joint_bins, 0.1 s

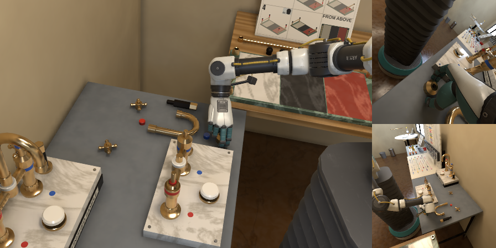R joints -7 54 77 93 -84 -107, 259 -476 18, 0 0 -100, 1 100 0, 51, tips 15 14 124, 24 80 125, 6 80 125, -10 40 66, -22 39 60. Torso joints 449. Base. Camera 531 430 938, -12 -72 -69, -99 8 8

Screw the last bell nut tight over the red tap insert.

127 129 130 129 129 129 136 128 128 128 128 128 128 128 128 128 128 128 128 128 128 128 128 128 128 128
